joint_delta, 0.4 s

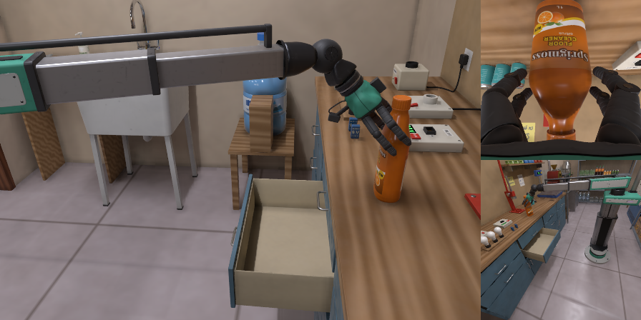R joints 70 196 243 -21 -51 -59, 344 -1035 1042, -5 -69 -72, 100 -7 0, 103, tips 18 -61 147, 18 58 147, -18 58 147, -18 -58 147. Torso joints 889. Camera -514 -800 1421, 87 13 -47, 13 -99 -3

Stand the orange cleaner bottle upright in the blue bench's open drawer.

R500500500500500500487t500506500i500492500m500492500r500508500
